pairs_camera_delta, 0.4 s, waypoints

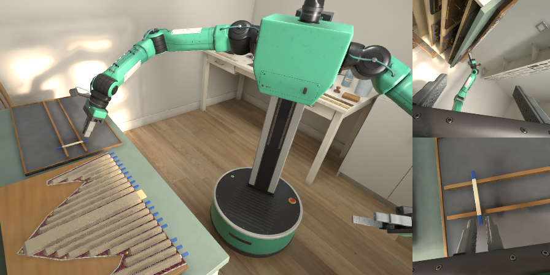R -480 -21 958, -47 85 23, -60 -50 62, 16. L 424 213 629, -98 -12 18, -12 -37 -92, 110. Base. Camera 628, 8 -81 -57

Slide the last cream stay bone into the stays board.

R: position x=-2 y=+25 z=+12 rotation rx=+0.1 ry=+0.0 rz=+0.1 | L: position x=+0 y=+0 z=+0 rotation rx=+0.0 ry=+0.0 rz=+0.0 | base forward=+0 left=+0 turn_left=+0.0
